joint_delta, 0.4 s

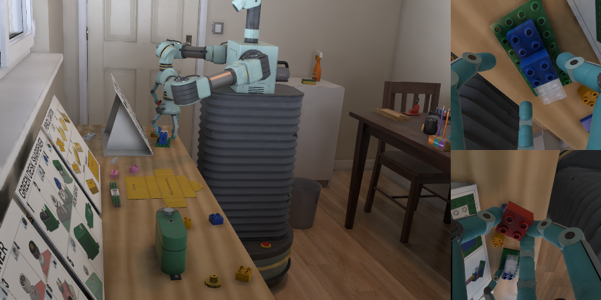R joints 87 34 -85 125 -128 115 74, 390 -120 135, 0 0 -100, -93 37 0, 19, tips 0 -36 147, 5 5 145, -7 6 147. L joints 75 33 -88 124 -142 113 48, 388 111 46, 2 0 -100, 99 -10 2, 76, tips 0 46 147, 39 -23 147, -40 -23 146. Torso joints 255. Base. Camera 568 2140 598, -20 -94 -29, -98 19 7

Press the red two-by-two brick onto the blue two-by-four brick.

R500500500500500500500485t501518494i487490490m515487489 L554530532536555536485501t500500500i500500500m501501501 B500500500
